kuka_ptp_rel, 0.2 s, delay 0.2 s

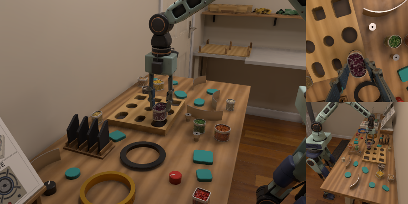R joints -26 42 -27 87 21 56 89, 581 76 101, 0 0 -100, -99 11 0, 47. Torso joints 406. Base. Camera 386 924 496, 23 -88 -41, -97 -26 0

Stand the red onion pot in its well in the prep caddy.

PTP_REL {A1 -0.08, A2 0.11, A3 0.06, A4 0.25, A5 0.11, A6 -0.71, A7 -0.01}
GRIP(40.9)
